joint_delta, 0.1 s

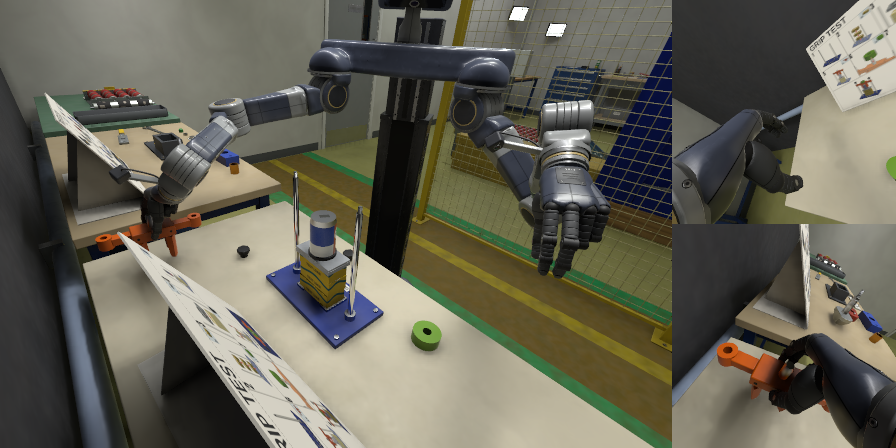R joints 35 80 -89 54 41 -107 141, 590 -432 108, 22 -23 -95, -50 -86 9, 42, tips 15 17 124, 23 74 125, 6 74 125, -10 39 59, -21 39 53. L joints 60 55 -44 108 38 -84 9, 543 349 252, 32 10 -94, -95 1 -32, 72, tips 15 -3 124, 24 -90 126, 6 -91 126, -10 -41 66, -21 -39 59. Torso joints 489. Base. Camera 1007 198 517, -80 -31 -51, -39 92 5

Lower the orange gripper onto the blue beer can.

R498525521582506448494485t503535490i498482496m500484495r500500499l500501499 Lt500500500i500500500m500500500r500500500l500500501 B500500500
